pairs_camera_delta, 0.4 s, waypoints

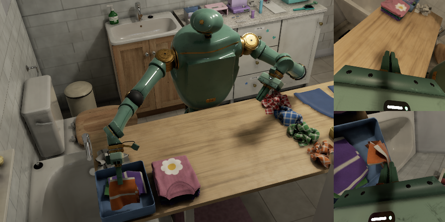R -192 292 1421, 15 98 -11, 5 -12 -99, 3. L 450 -62 1678, -56 83 6, -60 -46 65, 3. Base. Camera 1243, -7 -78 -62

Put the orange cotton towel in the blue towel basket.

R: position x=+1 y=+19 z=+27 rotation rx=+3.8 ry=-0.4 rz=+0.1 grip=+1 | L: position x=+0 y=+0 z=+0 grip=+4 | base forward=+0 left=+0 turn_left=+0.0
